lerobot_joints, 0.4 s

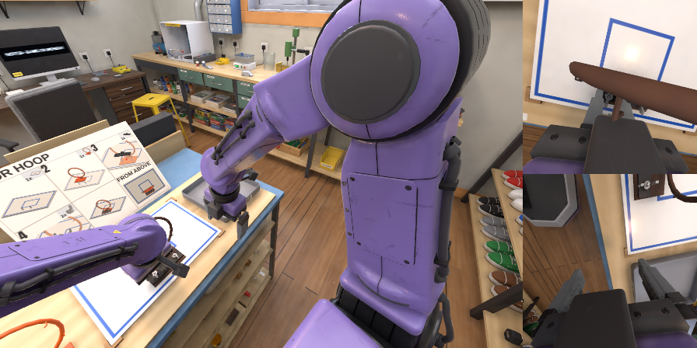R joints 167 -1 1 125 14 -42 -93, 432 -237 133, 10 2 -99, 97 22 10, 94. L joints 133 -12 41 93 -41 -52 105, 493 -35 58, 28 8 -96, 27 -96 0, 24. Torso joints 680. Base. Camera 111 -59 606, 55 -53 -64, -70 -72 0
{"right_j1.pos": 166.7, "right_j2.pos": -0.7, "right_j3.pos": 0.6, "right_j4.pos": 124.8, "right_j5.pos": 13.9, "right_j6.pos": -42.1, "right_j7.pos": -93.3, "right_grip.pos": 100, "left_j1.pos": 132.9, "left_j2.pos": -12.2, "left_j3.pos": 41.0, "left_j4.pos": 93.4, "left_j5.pos": -40.6, "left_j6.pos": -52.4, "left_j7.pos": 105.5, "left_grip.pos": 25, "t1.pos": 679.7, "forward.pos": 0.0, "left.pos": 0.0, "turn_left.pos": 0.0}

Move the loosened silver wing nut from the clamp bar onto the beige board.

{"right_j1.pos": 166.6, "right_j2.pos": -0.7, "right_j3.pos": 0.6, "right_j4.pos": 124.7, "right_j5.pos": 13.9, "right_j6.pos": -42.1, "right_j7.pos": -93.3, "right_grip.pos": 100, "left_j1.pos": 132.7, "left_j2.pos": -12.2, "left_j3.pos": 41.0, "left_j4.pos": 93.3, "left_j5.pos": -40.5, "left_j6.pos": -52.4, "left_j7.pos": 105.4, "left_grip.pos": 5, "t1.pos": 679.7, "forward.pos": 0.0, "left.pos": 0.0, "turn_left.pos": 0.0}
